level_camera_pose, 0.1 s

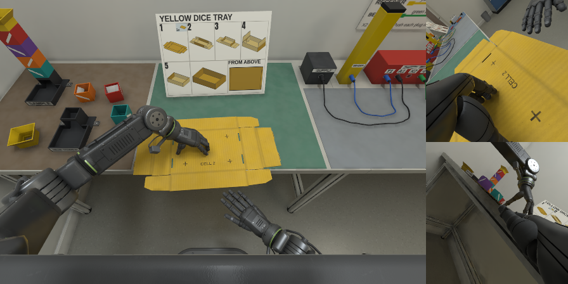R 78 684 151, -38 84 37, -61 -54 59, 25, tips 47 87 63, 22 121 81, 3 128 86, -15 122 82, -34 103 71. L -72 611 348, 1 100 0, -100 1 -1, 81, tips 13 11 103, 18 -89 104, 3 -89 105, -11 -90 102, -24 -88 86. Base. Head 0 57. Camera 1425, 0 84 54, 100 0 0
R520671288462584537439446559025t500500500i500500500m500500500r500500500l500500500 L482653337501600500400501499081t500500500i500500500m500500500r500500500l500500500 B500500500 E500500

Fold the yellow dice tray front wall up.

R519675295461584538440445559025i500501499l500500501 L482654337499600500400499498081m499502502
